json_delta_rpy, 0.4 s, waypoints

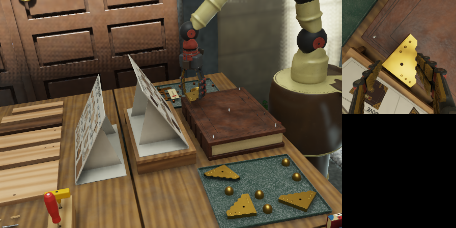R 571 -140 1013, 0 0 -100, -54 84 0, 79. Base. Camera 1263 1250 1720, -34 -82 -46, -91 42 -7

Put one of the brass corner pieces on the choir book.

{"arm": {"position": {"x": -7.4, "y": -56.7, "z": -5.3}, "grip": 0.55}, "base": {"forward": 0.2, "left": 0.0, "turn_left": 0.0}}
